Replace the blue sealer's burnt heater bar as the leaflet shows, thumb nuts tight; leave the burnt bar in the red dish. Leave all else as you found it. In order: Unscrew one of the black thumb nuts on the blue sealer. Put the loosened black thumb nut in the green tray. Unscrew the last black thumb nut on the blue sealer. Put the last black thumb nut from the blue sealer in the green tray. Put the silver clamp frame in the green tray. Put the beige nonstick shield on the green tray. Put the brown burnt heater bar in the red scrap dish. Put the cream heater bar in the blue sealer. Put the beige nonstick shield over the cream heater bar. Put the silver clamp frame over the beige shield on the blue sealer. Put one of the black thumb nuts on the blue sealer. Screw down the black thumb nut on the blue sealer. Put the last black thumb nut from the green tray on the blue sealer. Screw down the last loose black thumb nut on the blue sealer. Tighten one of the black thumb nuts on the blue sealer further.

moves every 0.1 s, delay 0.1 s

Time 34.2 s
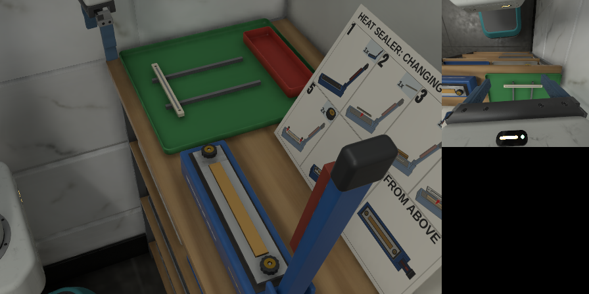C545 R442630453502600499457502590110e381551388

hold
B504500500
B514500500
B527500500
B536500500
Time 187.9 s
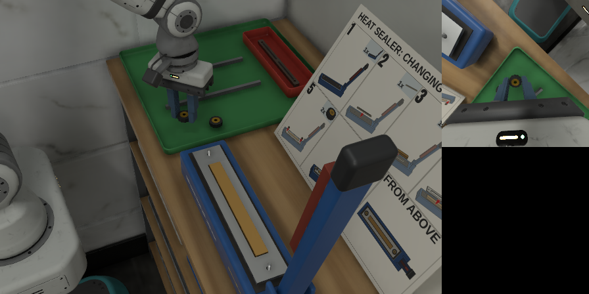C545 R480666440502600500409502542027e414553405

R500497500
hold
hold
R500495500
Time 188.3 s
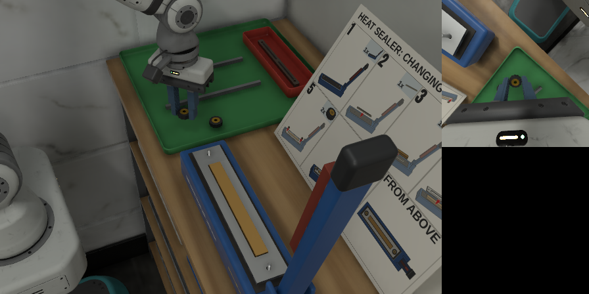C545 R480665440502600500409502542027e413553405

R500488499500498500500
R502476495500491500500
R504469490500482500500
R507470481500468500500
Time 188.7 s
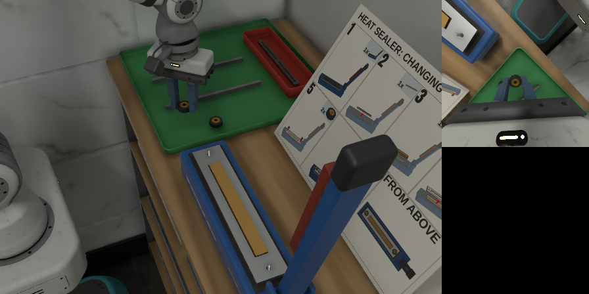C545 R481658439502600500406502534027e410552403

R510477474500455500500
R513486470500448500500
R513493470500447500500
R513498470499447500500
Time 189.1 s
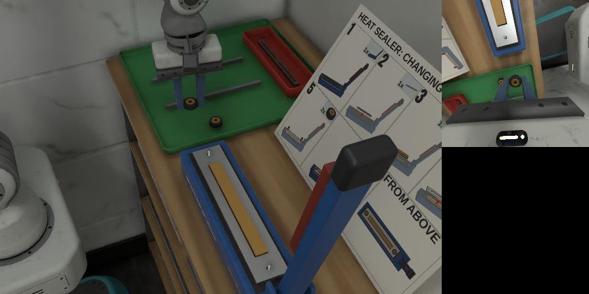C545 R486650430501600502404502472027e405552399

R513500470499447499500
R513500470500447499500
R512500471500448500500
R510504474499453500500
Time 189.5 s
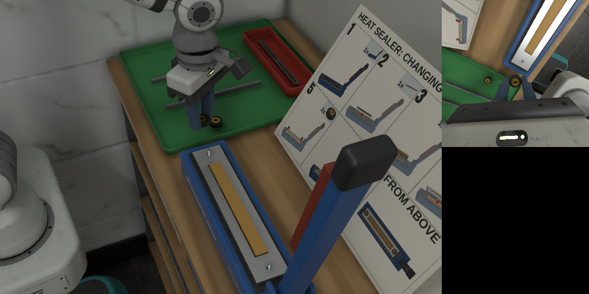C545 R490649419500600503449502414027e406552398

R509509479499462500500
R505512488500477500500
R502512495500490499500
R500507499
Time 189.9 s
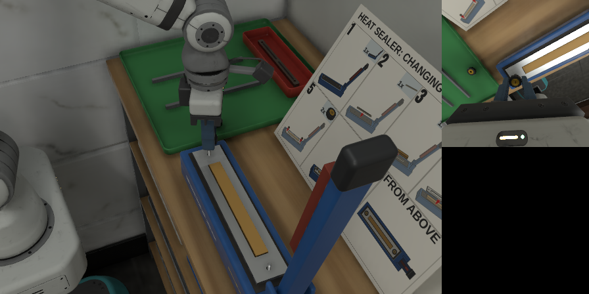C545 R493653413499600502492502400027e410552397

R500502500
hold
hold
R499503500
R499506500
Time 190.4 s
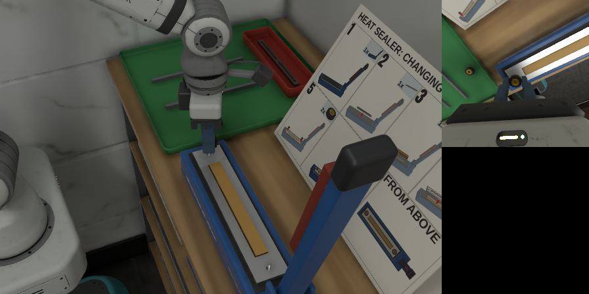C545 R492654413500600502493502400027e410552397

R500508500
R500508500
R500507500
R500508500
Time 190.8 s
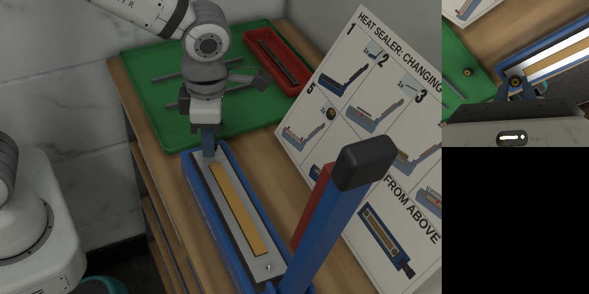C545 R492657413500600502493502400027e411552398

hold
R501501500500500500500
hold
hold
R501501500500525500500
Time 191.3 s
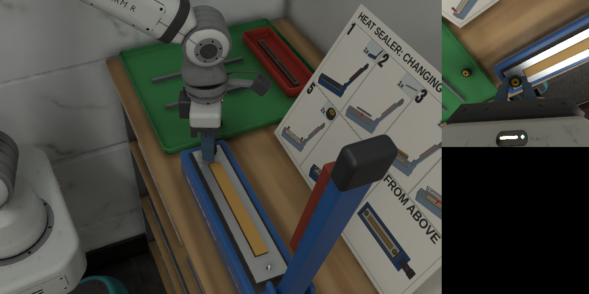C545 R492659413499600502493502400027e412552398

R501501500500550500500
R501501500500562500500
R501501499500563500500
R500501499500564500500
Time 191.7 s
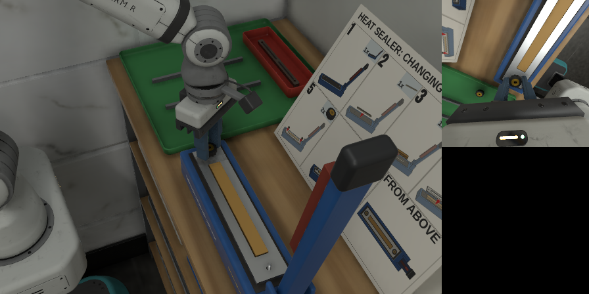C545 R493659412501600502433502426027e412552398

R500501499500564500500
R500501499500564500500
R500501499500564500500
R500501499500563500500
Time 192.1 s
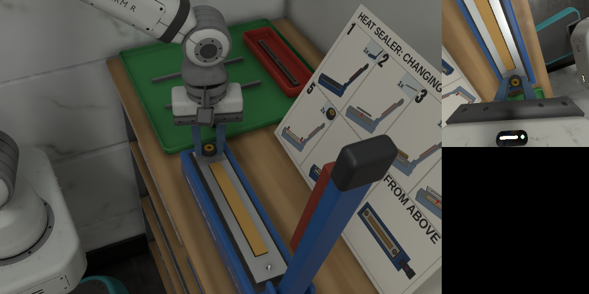C545 R493659409502600501400502506027e412552398

R500501499500563500500
R500501499500564500500
R500500500500564500500
R499500500500564500500
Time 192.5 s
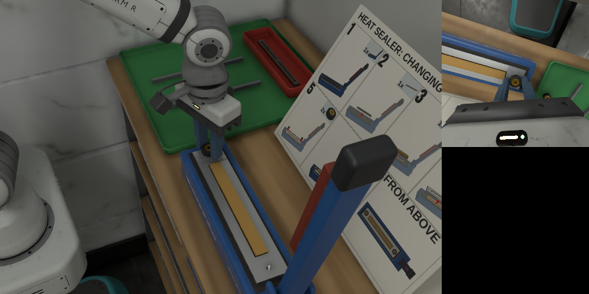C545 R491659408502600499442502582027e412552398

R499500500500564500500
R499500500500563500500
R499500500500563500500
R499500500500563500500
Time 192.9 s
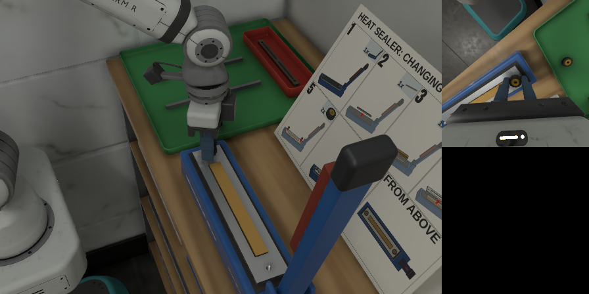C545 R489659409500600498528502596027e412552398

R500500500500563500500
R500500500500563500500
R500500501500563500500
R500500501500563500500
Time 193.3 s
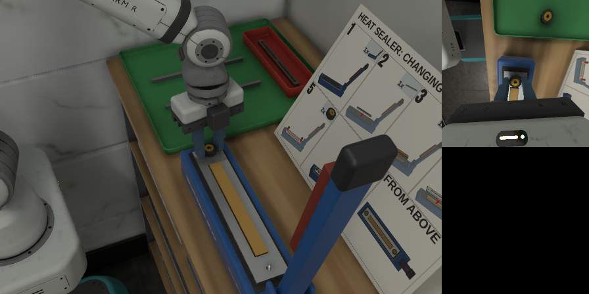C545 R488659411499600498593502538027e413552398

R500500501500563500500
R500500501500563500500
R500500501500563500500
R500500501500563500500
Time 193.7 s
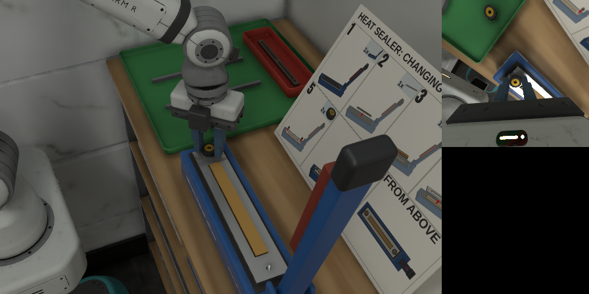C545 R489659413498600500587502451027e413552398

R500500501500559500500
R501500501500539500500
hold
hold
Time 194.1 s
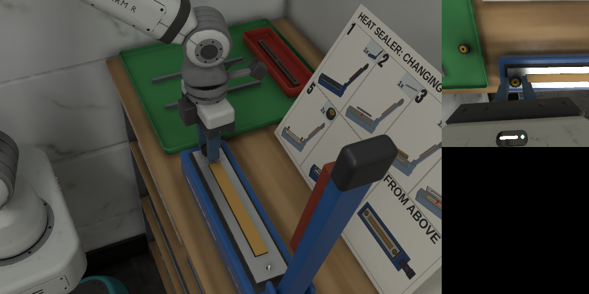C545 R491659413498600501537502407027e412552398

hold
R501500500500500500514
R501500500500500500508
hold
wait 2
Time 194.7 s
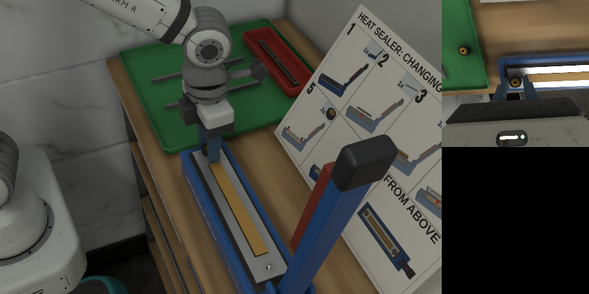C545 R491659413498600501537502407035e413552398

hold
R500500500500486500500
R500500500500463500500
R500500500500445500500
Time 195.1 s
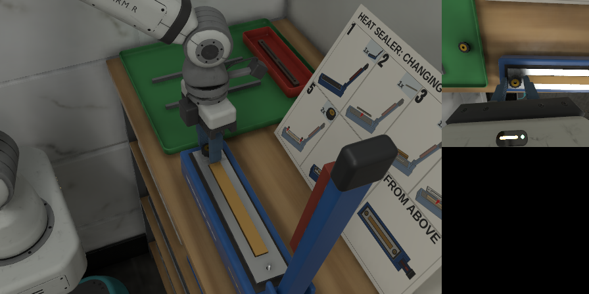C545 R491659413498600501549502413035e413552398

R500500500500438500500
R500500500500437500500
R500500500500437500500
R500499500500437500500
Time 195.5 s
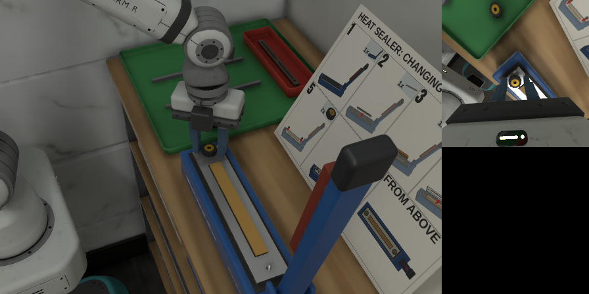C545 R489659412498600499598502481035e413552398

R500499500500437500500
R500500500500437500500
R500500500500437500500
R500500500500437500500
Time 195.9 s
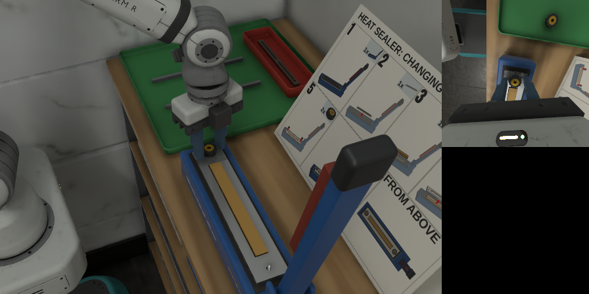C545 R488659410500600498576502565035e413552398

R500500500500437500500
R499500500500437500500
R499500500500437500500
R500499500500437500500
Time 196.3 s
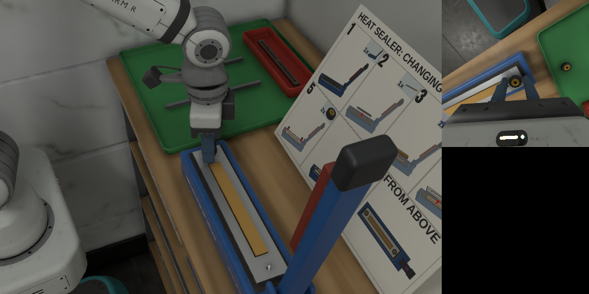C545 R490659408501600498496502600035e412552398

R500500500500437500500
R500500500500437500500
R500500500499437500500
R500499500499437500500
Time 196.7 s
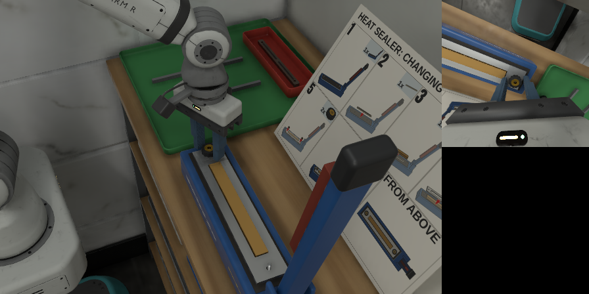C545 R492659408502600500420502559035e412552398

R500500500500437500500
R500500500500437500500
R500500500500437500500
R500499500500437500500
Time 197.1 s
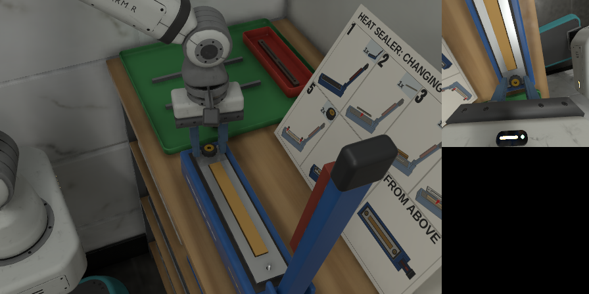C545 R493659410501600501403502474035e412552398

R500499500500437500500
R500500500500437500500
R500500500500437500500
R500500500500450500500
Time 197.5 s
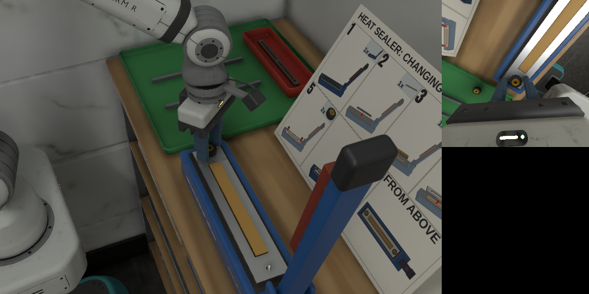C545 R493659412500600502460501408035e413552398

R500500500500474500500
R500500500
hold
hold
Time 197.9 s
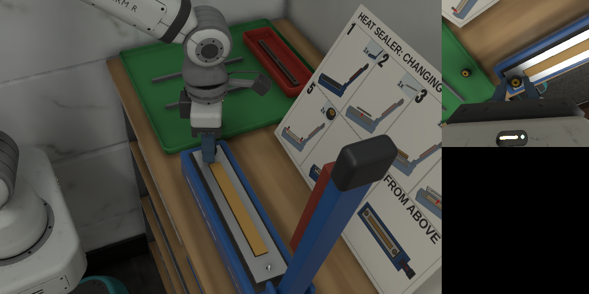C545 R492659413499600501493501400035e413552398

R500500500500500500487
hold
hold
hold
R500500500500514500500
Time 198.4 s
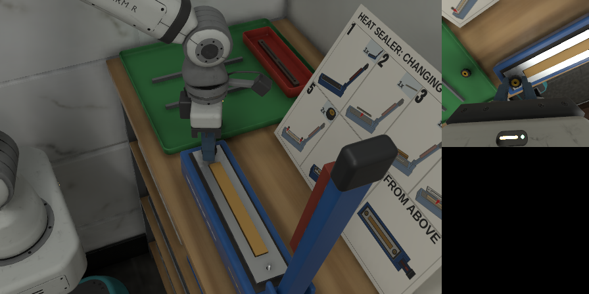C545 R492659413499600502493501400027e413552398

R500500500500537500500
R500500500500555500500
R500500500500562500500
R500500500500563500500
